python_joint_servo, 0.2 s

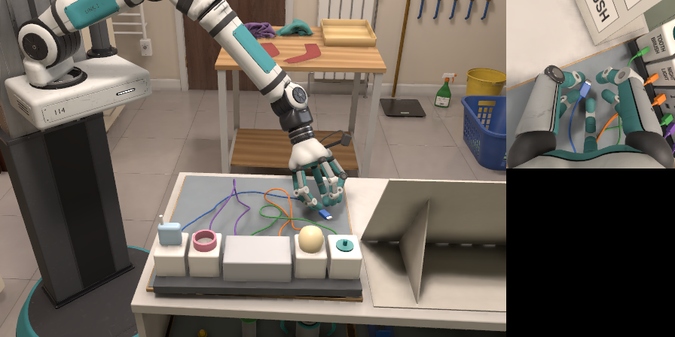R joints -34 55 82 112 -30 31, 731 314 903, 63 -13 -76, -42 -88 -20, 39, tips 0 -28 146, 26 -9 146, 16 22 146, -16 22 146, -26 -8 146. Torso joints 732. Base. Camera 1299 -414 1560, -64 56 -53, 67 75 0
arm.servo_j([-0.593, 0.968, 1.427, 1.953, -0.517, 0.544])
arm.gripper.move(0.039)
arm.move_thumb(0.000, -0.028, 0.146)
arm.move_index(0.026, -0.009, 0.146)
arm.move_middle(0.016, 0.022, 0.146)
arm.move_ring(-0.016, 0.022, 0.146)
arm.move_little(-0.026, -0.008, 0.146)
torso.move(0.732)
base.move(0.000, 0.000, 0.000)

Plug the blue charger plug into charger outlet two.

arm.servo_j([-0.587, 0.993, 1.403, 1.949, -0.512, 0.545])
arm.gripper.move(0.040)
arm.move_thumb(0.000, -0.028, 0.147)
arm.move_index(0.027, -0.009, 0.147)
arm.move_middle(0.016, 0.023, 0.147)
arm.move_ring(-0.017, 0.023, 0.147)
arm.move_little(-0.027, -0.009, 0.147)
